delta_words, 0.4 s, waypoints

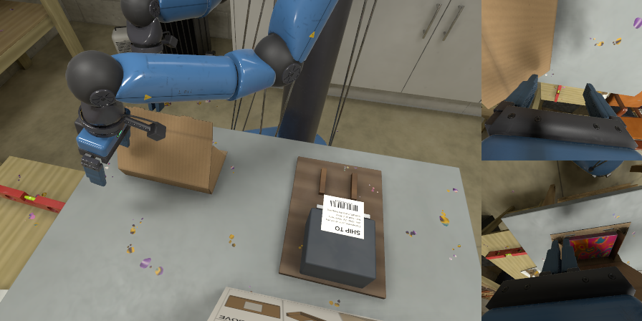R -228 510 544, -7 96 -25, 97 0 -25, 9. L -278 472 346, -31 95 7, -25 -1 -97, 89. Base. Camera 1385, -2 81 58, 100 3 0

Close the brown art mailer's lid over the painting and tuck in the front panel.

R right 9 up 20 away 22 tipaway 0 close 9 L right 11 down 5 away 55 tipaway 6 cw 2 tipright 2 open 4 B500500500
